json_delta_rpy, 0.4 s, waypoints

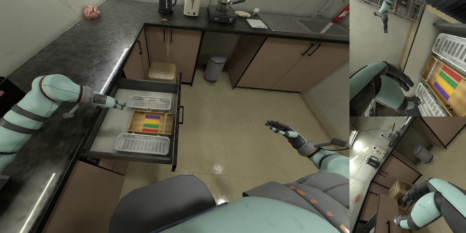R 262 -495 273, 66 75 0, 68 -59 -43, 30, tips 13 18 104, 18 61 105, 3 61 106. L 527 111 257, 40 -20 -89, 37 93 -4, 21, tips 13 -22 105, 18 -56 106, 4 -56 106. Base. Camera 161 -23 682, 51 -19 -84, -28 -96 5

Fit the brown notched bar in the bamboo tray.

{"right": {"position": {"x": 0.0, "y": 0.0, "z": -0.1}, "rotation": {"roll": -0.1, "pitch": 0.0, "yaw": 0.0}, "thumb": {"thumb_x": 0.0, "thumb_y": 0.1, "thumb_z": 0.0}, "index": {"index_x": 0.1, "index_y": 0.8, "index_z": -0.3}, "middle": {"middle_x": 0.0, "middle_y": -0.1, "middle_z": 0.0}}, "left": {"position": {"x": 23.1, "y": 93.2, "z": 72.7}, "rotation": {"roll": 1.9, "pitch": -0.1, "yaw": -4.7}, "grip": 0.27, "thumb": {"thumb_x": 0.0, "thumb_y": -0.1, "thumb_z": 0.0}, "index": {"index_x": 0.1, "index_y": -0.5, "index_z": -0.4}, "middle": {"middle_x": 0.0, "middle_y": -0.8, "middle_z": -0.4}}, "base": {"forward": 0.0, "left": -0.1, "turn_left": 0.0}}
